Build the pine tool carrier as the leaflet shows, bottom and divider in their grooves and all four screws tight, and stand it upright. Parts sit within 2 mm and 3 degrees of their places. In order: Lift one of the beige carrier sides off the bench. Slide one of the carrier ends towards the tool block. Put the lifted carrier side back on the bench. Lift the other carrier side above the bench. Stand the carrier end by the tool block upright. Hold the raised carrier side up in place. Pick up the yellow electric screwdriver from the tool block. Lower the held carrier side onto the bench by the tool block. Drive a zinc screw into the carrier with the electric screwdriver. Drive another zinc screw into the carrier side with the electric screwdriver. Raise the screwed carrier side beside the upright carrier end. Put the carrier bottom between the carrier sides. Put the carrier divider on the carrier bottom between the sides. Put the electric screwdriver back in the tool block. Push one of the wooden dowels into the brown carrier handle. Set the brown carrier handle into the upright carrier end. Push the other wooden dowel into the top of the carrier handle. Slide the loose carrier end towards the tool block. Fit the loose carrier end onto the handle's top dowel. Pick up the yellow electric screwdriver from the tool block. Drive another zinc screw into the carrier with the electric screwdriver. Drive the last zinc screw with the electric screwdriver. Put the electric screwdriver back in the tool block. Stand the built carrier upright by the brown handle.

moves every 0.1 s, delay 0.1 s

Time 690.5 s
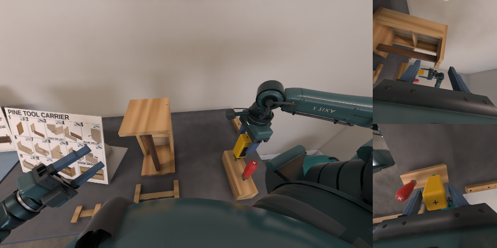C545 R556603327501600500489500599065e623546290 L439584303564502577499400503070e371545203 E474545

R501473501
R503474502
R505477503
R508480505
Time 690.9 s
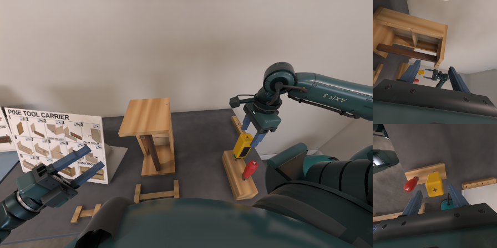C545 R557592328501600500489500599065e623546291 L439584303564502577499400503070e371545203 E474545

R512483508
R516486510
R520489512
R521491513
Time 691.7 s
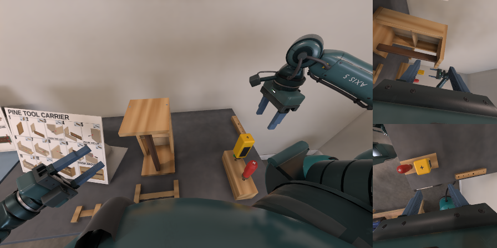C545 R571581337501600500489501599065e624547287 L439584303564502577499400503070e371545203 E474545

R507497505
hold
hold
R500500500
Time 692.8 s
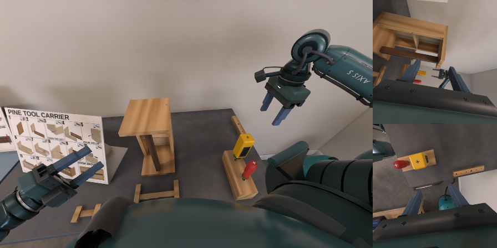C545 R573580338501600500489500599065e624547287 L438586303563505578507400501070e371545203 E474545

L490511503504498518500
L487514503505498522500
L483516504506498526500
L479518504505498530500
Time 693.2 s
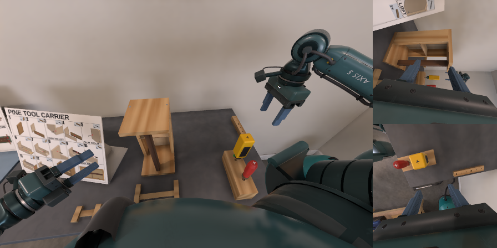C545 R573580338501600500489500599065e624547287 L432592305557519580538408495070e371546200 E474545

L477520503504500532500
L488526499501503528500
L500531497498506522500
L506534497497507520500
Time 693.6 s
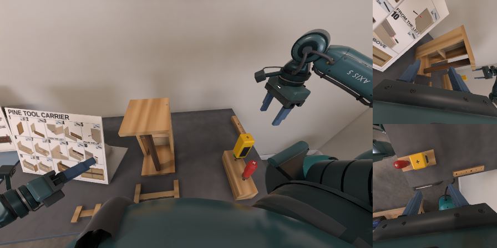C545 R573580338501600500489500599065e624547287 L427603305548538579571430490070e371546200 E474545

L503533499498506520500
L501532500500505521500e500513511
L499529502502505521500
L497527506504504523500
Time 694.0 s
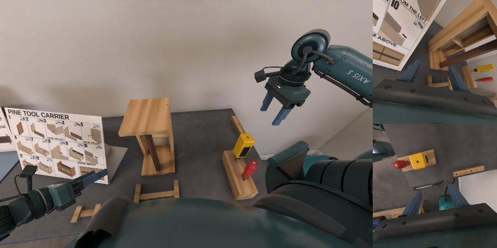C545 R573580338501600500489500599065e624547287 L427616305541552575588454484070e371551205 E474545

L496522509506503522500e502515513
L496516511508502520500e502515512
L498510514511501519500e503516512
L500504515513500518500
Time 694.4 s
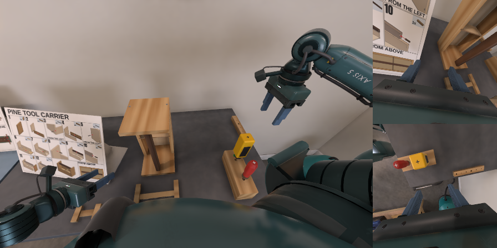C545 R573580338501600500489500599065e624547287 L426623310527554580596485478070e372557210 E474545

L505499515514500514500e505518510
L515498512514501507500e506518512
L525495510514502502500
L529493508514503499500e508521510
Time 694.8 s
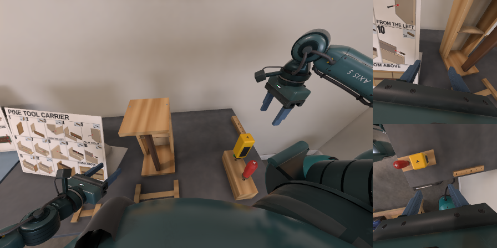C545 R573580338501600500489500599065e624547287 L432622315521539590597503476070e375566215 E474545

L531490505514504497500
L531488503514504496500e508519509
L531487501514504495500
L530485499513504494500
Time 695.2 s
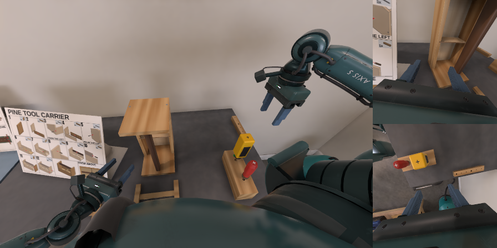C545 R573580338501600500489500599065e624547287 L445617317528519594596503471070e378574218 E474545

L528485497512504494500
L526485496511505494500
L523486495510505494500
L521487495509504494500
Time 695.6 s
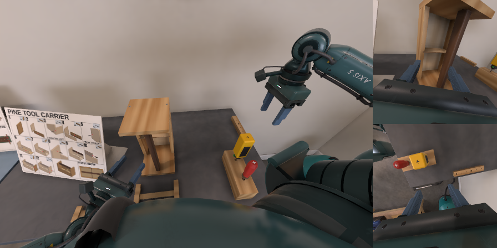C545 R573580338501600500489500599065e624547287 L456610315535500594594500465070e382581220 E474545

L518489495508503495500
L515491495507503496500
L511492496505503497500
L508495497503502498500
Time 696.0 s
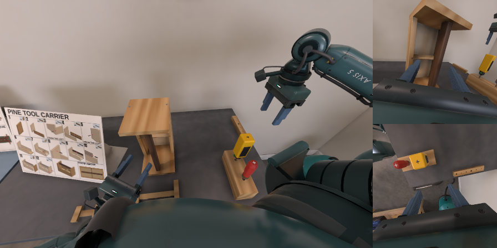C545 R573580338501600500489500599065e624547287 L463606313539488591592498461070e384584221 E474545

L504497498
L502499499501500499500
hold
hold
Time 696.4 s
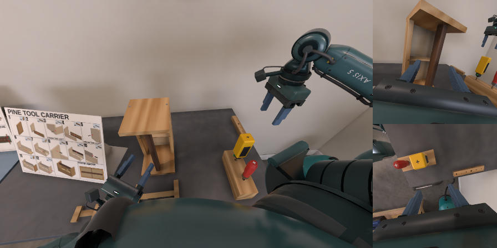C545 R573580338501600500489500599065e624547287 L464605312539486591592497460070e385585221 E474545

hold
L500501501500499500500
L501502503500498500500
L503504507500496500500
L504505511500493500500
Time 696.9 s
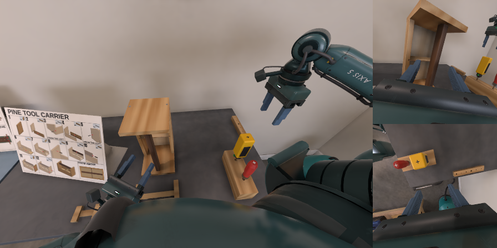C545 R573580338501600500489500599065e624547287 L464605313537486592592497462070e386587222 E474545

L506507513499490501500
L507509515499489501500
L507508517500488500500
L506507519500487500500
